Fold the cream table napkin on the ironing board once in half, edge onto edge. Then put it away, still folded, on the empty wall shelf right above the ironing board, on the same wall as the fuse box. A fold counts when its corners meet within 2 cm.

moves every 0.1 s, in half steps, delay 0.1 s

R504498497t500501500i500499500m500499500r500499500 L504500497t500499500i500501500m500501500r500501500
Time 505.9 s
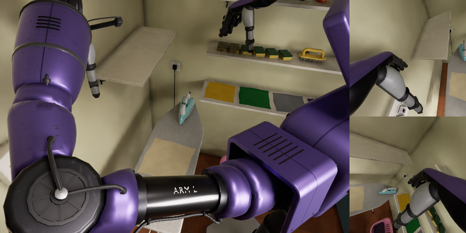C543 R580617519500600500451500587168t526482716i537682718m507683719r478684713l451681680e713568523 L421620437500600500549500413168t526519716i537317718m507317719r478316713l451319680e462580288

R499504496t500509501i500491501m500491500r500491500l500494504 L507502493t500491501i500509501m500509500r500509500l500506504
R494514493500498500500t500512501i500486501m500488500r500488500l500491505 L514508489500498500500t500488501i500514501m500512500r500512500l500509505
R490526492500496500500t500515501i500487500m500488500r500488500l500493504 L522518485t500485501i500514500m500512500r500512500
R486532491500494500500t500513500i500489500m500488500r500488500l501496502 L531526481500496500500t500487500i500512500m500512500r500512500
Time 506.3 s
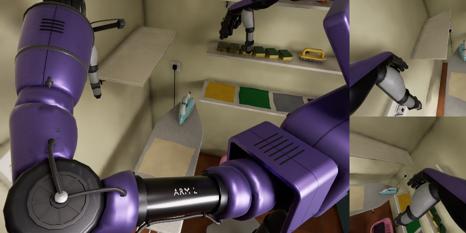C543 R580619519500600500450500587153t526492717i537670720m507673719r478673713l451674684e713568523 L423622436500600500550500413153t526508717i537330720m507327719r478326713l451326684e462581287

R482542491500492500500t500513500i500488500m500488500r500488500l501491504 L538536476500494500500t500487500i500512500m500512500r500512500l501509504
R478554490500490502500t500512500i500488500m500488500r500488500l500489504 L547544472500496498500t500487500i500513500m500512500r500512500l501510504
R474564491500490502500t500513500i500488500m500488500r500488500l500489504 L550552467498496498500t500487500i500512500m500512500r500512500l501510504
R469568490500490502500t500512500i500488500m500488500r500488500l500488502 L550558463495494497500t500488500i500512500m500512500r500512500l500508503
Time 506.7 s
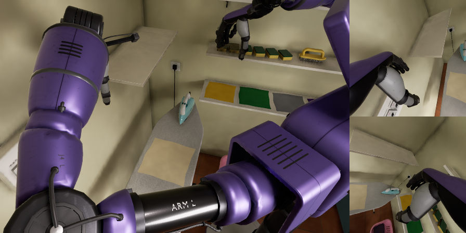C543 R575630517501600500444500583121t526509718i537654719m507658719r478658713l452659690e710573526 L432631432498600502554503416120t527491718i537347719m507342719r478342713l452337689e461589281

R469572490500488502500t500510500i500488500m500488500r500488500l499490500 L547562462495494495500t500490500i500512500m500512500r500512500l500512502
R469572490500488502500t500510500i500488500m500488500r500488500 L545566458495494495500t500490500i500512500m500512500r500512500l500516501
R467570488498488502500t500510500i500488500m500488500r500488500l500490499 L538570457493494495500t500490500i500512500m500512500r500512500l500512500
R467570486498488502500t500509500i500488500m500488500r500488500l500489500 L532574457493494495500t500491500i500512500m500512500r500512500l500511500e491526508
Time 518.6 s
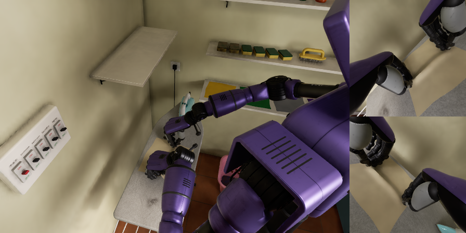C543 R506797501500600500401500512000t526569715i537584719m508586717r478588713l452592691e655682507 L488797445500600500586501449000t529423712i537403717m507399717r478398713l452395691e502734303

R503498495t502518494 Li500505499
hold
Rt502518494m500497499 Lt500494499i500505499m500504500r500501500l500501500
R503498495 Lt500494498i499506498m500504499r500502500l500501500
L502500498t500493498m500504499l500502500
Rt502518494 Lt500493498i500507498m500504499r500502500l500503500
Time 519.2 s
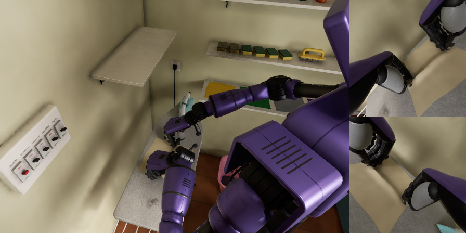C543 R506797501500600500401500512000t527570716i537585719m507584717r478588713l452592691e655682507 L488797445499600500586501449000t528421712i536405717m507401717r478402713l452398691e502734303

Li500507498l500502500
Lt500492497r500502500
R503494495t502518493 L502496498i499508498m501504499l500501500
R503488495 L501490496
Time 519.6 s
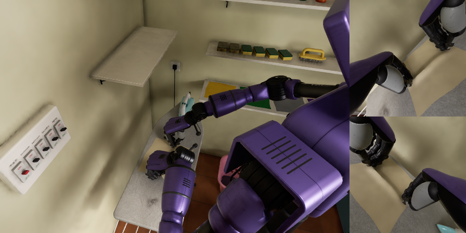C543 R506797501500600500401500512000t527571716i537586719m507584717r478588713l452592691e655682507 L488797446499600500586501449000t528421713i537405718m507402718r478404713l452400691e502734303

R504482497 L501484496t501492497r500501500l500501500
R504480497m501497499 L502480498t501491497i500509497m500502500r500501500l500501500
R503478495 L502478500r500501500l500501500
R503478495 L500480500r500501500l500501500
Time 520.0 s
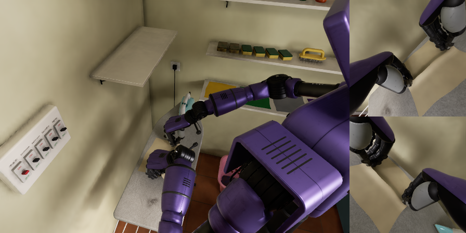C543 R506793501500600500401500512000t527571716i537586719m507584717r478588713l452592691e656681509 L488793445499600501586501449000t528421713i537405718m508406717r478405713l452402691e501733303

R504480497 L500482498t498509505i500501501m499500502r500504500l500505500
R504482497 L502484498m499501502r500504500
R503488495i498492495m500501498r500504500l500504500 L502488498t499507504i500503501m500502502r500501500l500501500
Lt501500500i500501500m501500500
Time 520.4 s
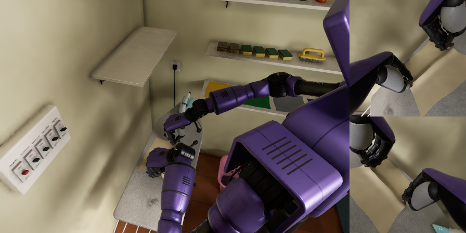C543 R506789501500600500401500512000t527571716i537586719m508584718r478588713l452592691e656678510 L488790445500600500586501449000t526429717i537406719m507407719r478409713l451406691e500733304

Rt502518494 Lt502487496i499507498m500503499
Lt502478492i499511495m500506497
Lt502477491i499513495
Rt502506497i500498498m500506501r499507501l499506501 Lt502488495i500506497m500498499r499494501l499494501
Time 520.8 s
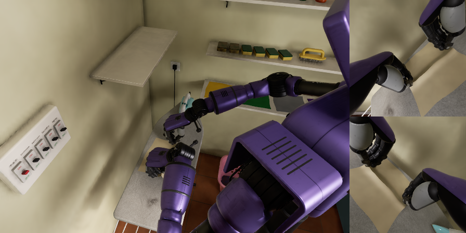C543 R506789501500600500401500512000t526574715i536589719m508587717r478592713l452596691e656678510 L488790445500600500586500449000t526425716i537407719m507411718r478408713l451405691e500733304

R503498495t500481502i501521502m499524504r500517501l499519502 L498498500t501514501i500485502m500482502r499482501l498482502
R501498494t500461503i501539502m499543504r500535501l498534502 L495498503500500498500t501533502i501466501m500464503r500463501l499467501
R500498492500500498500t500456504i501546502m500545502r500540500l501537499 L491498504t500540503i501466501m500472502r501472500l501469499
R500500492t500468501i500528499m500527499r500528499 L489500506t499531501i500478499m500485499r501485499
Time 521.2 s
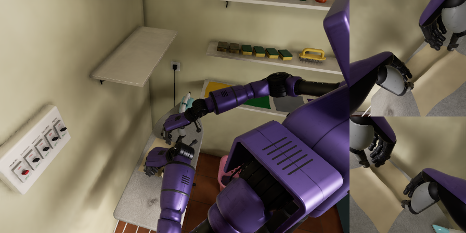C543 R506789501500600500401500512046t527547718i537618721m507620721r478619714l450623694e656678510 L487790446500600500586500449036t527446717i537384721m507384720r478380714l450378693e500733305

R500502490502500498500i499513498m500511498r500513498l502514498 L491502506500500498500i499491499m500488499r500492499l502491499e490500533
R500504490i499503499m500502499 L493506504
R501508494 L492508502
R504512497 L498512500
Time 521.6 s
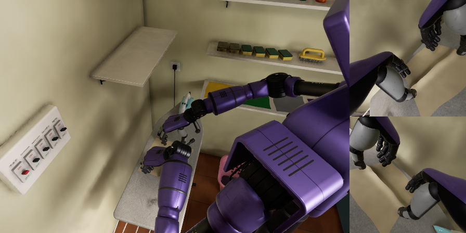C543 R505790499501600500401501512088t527525718i537639719m507639719r478640713l452643691e654678509 L485791448501600499586498449073t526468718i537369720m507368719r478367713l452364692e498732306

R505514497500500500500 L502512500
R505512497 L502514498
R503512495 L501514496
R503512495 L502512498
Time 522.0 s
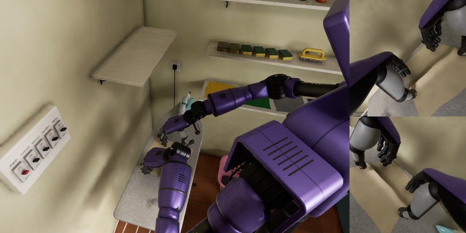C543 R505794499502600500401502512089t527524718i536639719m507639719r478640712l452643691e654680508 L484794448501600499586498449074t526468718i537368720m507368719r478367713l452364692e499733306

R504512497 L502510498
R504508497 L502508498
R503504495500500500500 L502506498
hold
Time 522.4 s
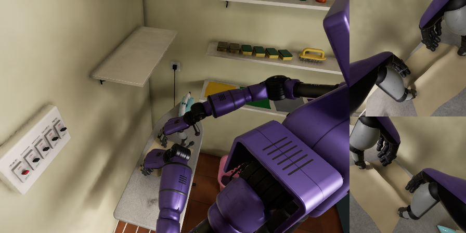C543 R505797500502600500401502512088t527524718i536639719m507639719r478640712l452643691e653681506 L484796448501600500586499449074t526468718i537368719m507368719r478367713l452364692e500733306

hold
Rt500508500i500494500m500494500r500494500l500496500 Lt500492500i500506500m500506500r500506500l500504500
Rt500514500i500488500m500488500r500488500l500489500 Lt500486500i500512500m500512500r500512500l500510500
Rm500488500r500488500 Lt500487500i500512500m500512500r500512500l500510500
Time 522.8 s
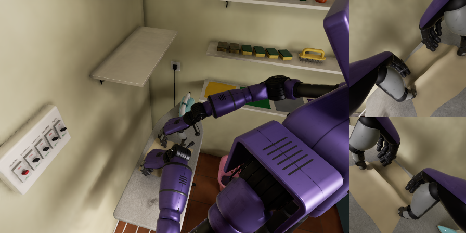C543 R505797499501600499401501512081t527528718i536636719m507635719r478636713l452641691e653681506 L484796448501600500586499449067t526464718i537371720m507371719r478370713l452367692e500733305

Rt500511500i500488500m500488500r500488500l500490500 Lt500490500i500513500m500512500r500512500l500510500
Rt500499500i500499500m501500500r500495500l500494500 Lt500499500i500502500m500501500r500506500l500507500
Rt500502500i500497500m500499500r500495500l500493500 Lt500495499i500504499m500501499r500505500l500507500
Rt500507498i500495499m500498499r500496500l500494500 Lt501491498i500505498m500502499r500504500l500506500
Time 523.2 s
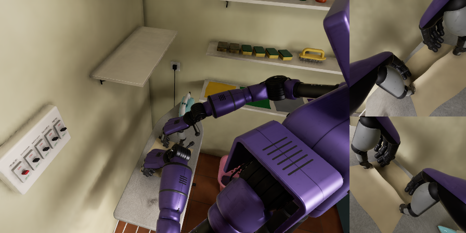C543 R505797499501600499401501512061t527538718i536626719m507625719r478623713l452628691e653681506 L484796448501600500586499449045t526453718i537382720m507382719r478384713l452379692e500733305

Rt500510498 Li500506499
hold
Rt500504500i500497500m500498500r500498500l500498500 Lm500501500r500501500l500501499
Ri500497500 Lt500499500i500502500m500501500r500502500l500502499
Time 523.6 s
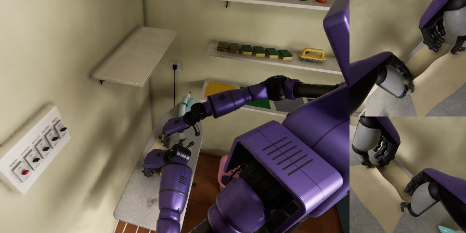C543 R505797499501600499401501512048t527547716i536621719m507622718r478619712l452623691e653681506 L484797448501600500586499449032t527444716i537387719m507385718r478387713l452384692e500733305

Rt500502500i500497500m500498500r500498500l500498500 Lt500498500m500502500
Rt500502500i500496500m500497500r500498500l500497500
Rt500503500r500498500 Lt499500500r500501500l500501500
Ri500497500m500498500r500498500l500497500 Lt499502500r500502500l500502500
Rt500501500m500498500r500497500l500497500 Lt499504501
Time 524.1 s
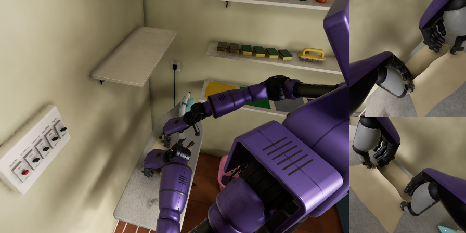C543 R505797499501600499401501512042t527550716i536618719m507618718r478616712l451620691e653681506 L484797448501600500586499449029t527443716i537388719m507387718r478389713l452386691e500733305

Rt499498501r500497500 Li500499500
Rt499497501 Lt500503501m500500501
Rr500498500l500498500 Lt500502501i500499501
Lt500502501
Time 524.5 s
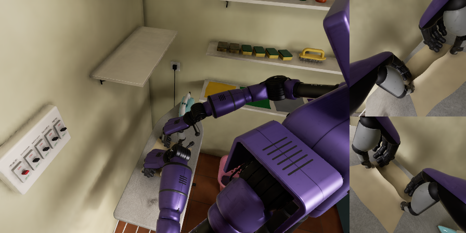C543 R505797499501600499401501512041t527549717i536617719m507616718r478613712l451617692e653681506 L484797448501600500586499449033t526446717i537388719m507387719r478391713l452388691e500733305

Rt500499500m500500501
Rt500498500 Lm500501500r500501500l500502500
Lt500499500i500501500r500502500
hold
Lm500501500
hold
Lt500499500
Rt500504500i500497500m500499500 Lt500496499i500502500m500502500r500501500
Rt501507499i500496499m500498499 Lt501492498i500504499m500502499l500501500
Rt501508498i500495499m500497499r500499500 Lt501491498i500505499m500503499
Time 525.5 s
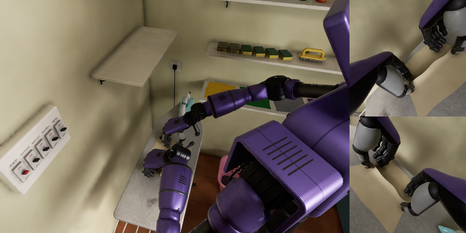C543 R505797499501600499401501512043t526547717i536617719m507616719r478612712l451615692e653681506 L484796448501600500586499449031t526446718i537389719m507389719r478393713l452389691e500733305

Rt500506498i500496499m500497499r500498500l501498500 Lr500501500
Rt500503499
Li500502500m500501500r500501500l500501501
Lt499499500m500501500
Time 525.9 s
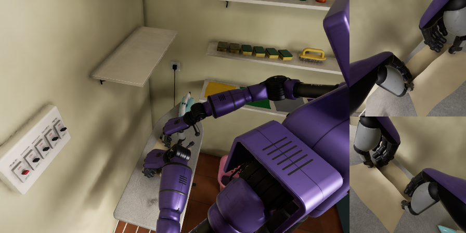C543 R505797499502600499401502512031t527555715i536612718m507613718r478610712l452613692e653681506 L484797448501600500586499449019t528438716i537394718m507392718r478395713l452390691e500733305

Ri500499500 Lr500501500l500502500
Rt500501500 Lt500498500i500501500m500501500r500501500
Ri500499500m500499500 Li500502500m500502500r500502500l500502500
Lt500498500
Ri500498500
Rt500501500r500499500l500499500 Lt500498500i500502500m500501500r500501500l500502500
Rm500499500 Lm500502500r500502500
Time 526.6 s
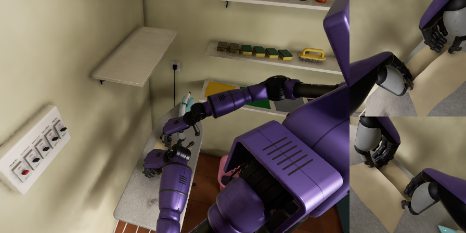C543 R505797499502600500401502512029t527556715i536611718m507612718r478610712l452613691e653681506 L484797448501600500586499449014t527435716i537396719m507394718r478397713l451393691e500733305

hold
Rt500501500i500499500r500499500 Lt500498500i500502499m500502500r500502500l500501500
Rm500499500l500499500 Ll500501500
Li500502500m500501500r500501500l500501500
Rt500501500i500499500r500499500 Lt500499500m500501500r500501500l501502500
Rm500499500 Lt499504502i500498501m500501501r500503500l501503500
Ri500498500l500499500 Lt499502502i500502501m500503501r500505500l500506500
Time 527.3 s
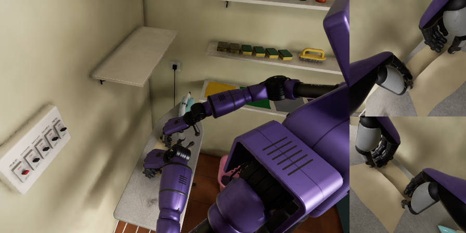C543 R505797499502600500401502512025t527558715i536609718m507610718r478608712l452612691e653681506 L484797448501600500586499449008t527432716i537400719m507397718r478400713l452397691e500733305

Lt499500502m500504501r500505500
Rt500501500r500499500 Lt499497500i500504500m500505500r500505500l500505500
Rm500499500 Lt499496500i500506500m500505500r500505500l500506500
L502500498t499506500i500496500m500496500r500491500l500492500
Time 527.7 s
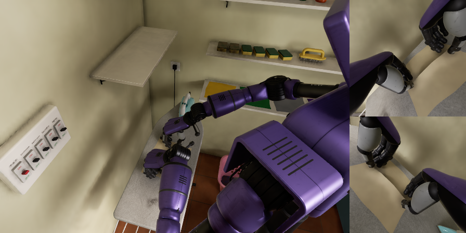C543 R505797499502600500401502512024t528559715i536608718m507610718r478607712l452611691e653681506 L484796448501600500586499449004t527433718i537402719m507402719r478406713l452403691e500733306

R504492497t499492502i500507501m500507501r500508501l499507501e489514484 L502494498t500517500i500487500m500486500r501489499l501487499
R505484497t499477502i500519501m500518501r500515501l500519501e493516487 L504486497t500529499i500482500m500487498r500481500l499479500
R507478494t499468502i500522501m500521501r500524501l500526500e496514489 L505478497t500529500i500482500m500484499r500481500l500479501
R507474496t500474501i500522500m500518500l500524499e496512489 L505474497t500525500i500476500m500481500r500475501l498473501
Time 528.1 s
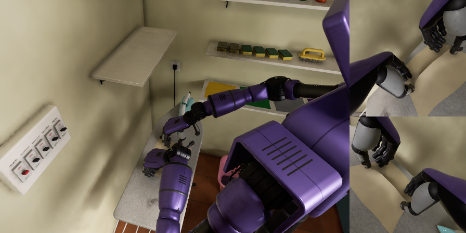C543 R505795499501600500401501512051t527544717i536621719m507622719r478618713l452624693e654682507 L485795448501600500586499449038t526454717i537388719m507390718r479391713l451387691e500733305

R507474496i500514500m500514500r500515499 L504474497t500517500i500478500m500473501l499474500
R505476497r500510499l500506499 L504476497t500509500i500482500m500481501r500484500l501482499
R505478495 L504480497m500489500r499487500
R505480495 L504484497m500497500
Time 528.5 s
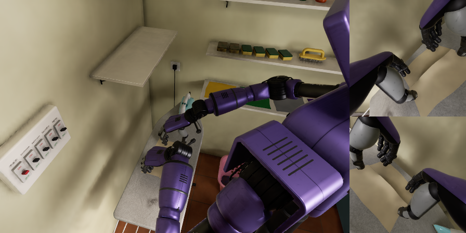C543 R506790499501600500401501512088t527524718i536639719m507639719r478638713l451643691e657682508 L486789448501600500586499449086t526475717i537363719m507363719r479367713l451358691e499733306

L503490495
hold
R504500497
hold
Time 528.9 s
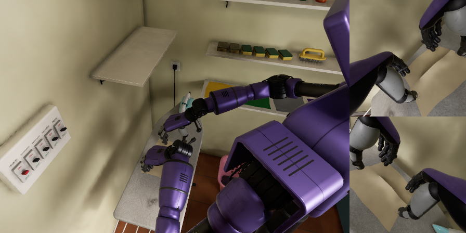C543 R507788499502600500401502512089t527524718i536639719m507639719r478640713l452643691e657681509 L486788447501600500586499449088t526475718i537361719m507361719r478360713l452357691e499732306

Rt500507500i500496500m500496500r500496500l500496500 Lt500494500i500504500m500504500r500505500l500503500
Rt500514500i500488500m500488500r500488500l500488500 L504498497t500487500i500512500m500512500r500512500l500511500
R505498495i500488500m500488500r500488500l500488500 L505498497t500487500i500512500r500513500l500511500
R507502494t500504500i500495500m500495500r500495500l500495500 L507502496t500501500i500501500m500499500r500506499l500506500
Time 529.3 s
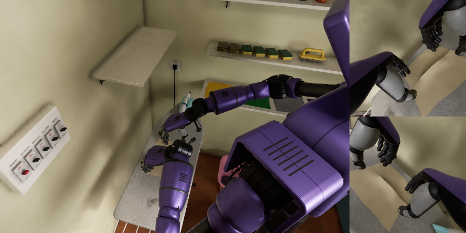C543 R507788499502600500401502512071t527534718i536631720m507631719r478632713l451635691e657681509 L486788447501600500586499449071t526467718i537369719m507369719r478368713l452364691e499732306

R507506496500500502500i500499500r500497500l500498500 L507506496500500502500t501495500i500502500m500501500r500505499l500505500
R507514496t500504499i500497500m500499500 L507514494t500499500i500504500m500504500l500503500
R505518495t500502500i500498500m500497500 L505518495t500496500i500505500m500505500l500503500e502506518
R503520495t500505499i500497499m500498499 L503522495i500501500m500499500
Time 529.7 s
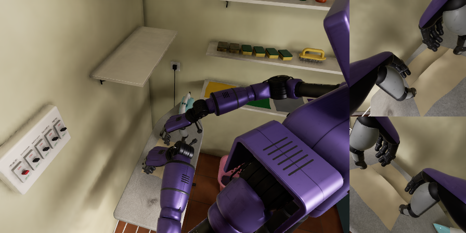C543 R508790499501600500401501512063t527538718i536626720m507628719r478627713l451631691e658682509 L488790447501600500586499449063t526463718i537374719m507373719r478375712l452370691e500733306

R501520496t499499500i501500500m500499500 L500522498t500490498i500504499m500501499
R504520497 L502522498t500498500i500501500m500503500
R504518497 L502518498t500496500i500503500m500502500
R504512497t500499500 L502512498t500504501i500499501m500501501
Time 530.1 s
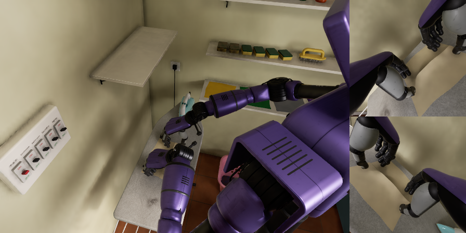C543 R508795499501600499401502511061t526538717i537625719m507626719r478627713l451631691e657684508 L487795447501600499586499449056t526458717i537377719m507375719r478375712l452371691e501734305

R503506495 L502508498
R503502495 Li500499500
L504502497t500501500
Ri499501500
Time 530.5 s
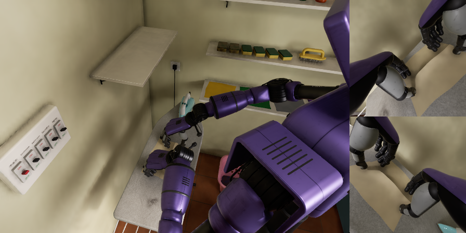C543 R507797499501600499401501512062t526538717i537625719m507626719r478627713l451631691e657686507 L487796447500600500586500449058t526460718i537377719m507375719r478375712l452371691e501734305

Li500499500
Rt500496500i500506500m500504500r500505500l500504500 Lt500504500i500494500m500496500r500496500l500496500
Rt500487500i500517500m500514500r500513500l501512500 Lt500513500i500484500m500488500r500487500l500488500
Rt500480500i500528500m500525500r500518500l500520500 Lt500520500i500473500m500480500r500482501l501485500
Rt500475500i500535498m500530499r500521501l501519500 Lt500526500i500464498m500471499r501479501l501481500
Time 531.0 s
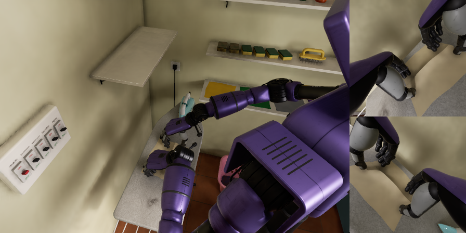C543 R508797499500600499401500512071t526533717i537630719m507631719r478632713l452636691e657686507 L488797447500600500586500449067t526465718i537371719m507371719r478370712l452366691e502734305

Rt500475500i500533497m499537498r500524500l501518498 Lt500525500i500461497m500468499r500477500l501482499
Ri500518499m499531497r500518500 Li500481499m500470498r500482499l500488498
Ri500501501m499521498l500508497 Li500501501m500479498l500493498
Ri500492502m500504500l499505498 Li500511502m500490499l499494498
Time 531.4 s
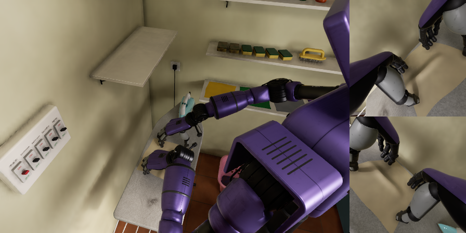C543 R508797499500600500401500512143t526503718i537671717m507673717r478661713l453660689e657686507 L488797447500600500586500449138t526495718i537327717m507334718r478342713l453342690e502734305

Rm500489502 Li500508501m500500501
Rt500506501i500495502m501494503 Lt500494501i500504501
Rt501512501i500494501m501495502 Lt501488501i500505501m500507502
Rt501516501i500492501m500496501r500499500 Lt500501500i500501500m500505501
